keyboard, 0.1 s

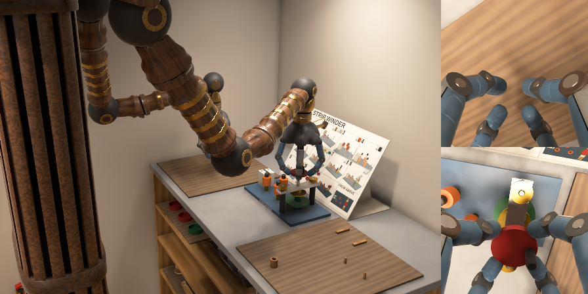R 261 672 1499, 0 100 0, -17 0 -99, 51, tips 0 -36 178, 36 0 178, 0 35 178, -35 0 178. L -31 718 1786, 0 100 0, -75 0 -66, 33, tips 0 26 178, 27 0 179, 0 -26 178, -27 0 179. Base. Camera 826, 0 36 93, 100 1 0

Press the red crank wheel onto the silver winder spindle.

R> f3 q1 x15
